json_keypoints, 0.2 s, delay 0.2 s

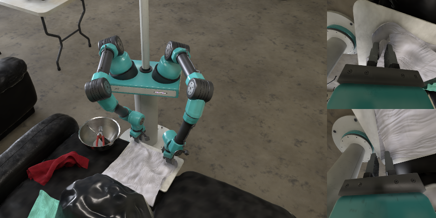R 353 3 539, 0 0 -100, 85 -53 0, 18. L 498 226 551, 1 -1 -100, 96 -29 1, 18. Camera 1647 305 2057, -72 -8 -69, -12 99 1
{"right": {"points": [352.7, 2.7, 658.6, 336.6, 13.1, 538.6, 368.9, -7.3, 538.6]}, "left": {"points": [496.7, 226.6, 670.6, 516.2, 220.4, 550.8, 479.4, 231.5, 550.4]}}

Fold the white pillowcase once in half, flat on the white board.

{"right": {"points": [344.6, 11.8, 701.2, 315.6, 30.7, 581.3, 373.8, -6.0, 581.1]}, "left": {"points": [488.1, 234.6, 716.7, 521.8, 224.2, 597.1, 456.6, 243.8, 596.4]}}
